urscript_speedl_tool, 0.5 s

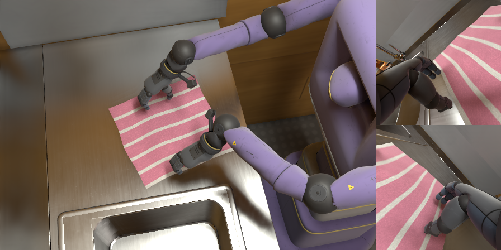R -109 1222 720, -1 100 -2, -93 -1 -38, 61, tips 17 2 106, 26 79 106, 7 79 106. L -7 1221 508, 0 100 0, 91 0 42, 62, tips 17 -1 105, 26 -79 107, 7 -79 107. Camera 1262, -1 89 46, 100 1 0

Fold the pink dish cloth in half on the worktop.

speedl(in_tool([-0.054, 0.010, 0.007, -0.01, -0.01, -0.09]), a=5) # right
rq_move(66) # right
set_thumb([0.000, 0.000, 0.000]) # right
set_index([0.000, 0.000, 0.000]) # right
set_middle([0.000, 0.000, 0.000]) # right
speedl(in_tool([0.042, 0.002, 0.022, 0.01, 0.00, 0.00]), a=5) # left
rq_move(66) # left
set_thumb([0.000, 0.000, 0.000]) # left
set_index([0.000, 0.000, 0.000]) # left
set_middle([0.000, 0.000, 0.000]) # left
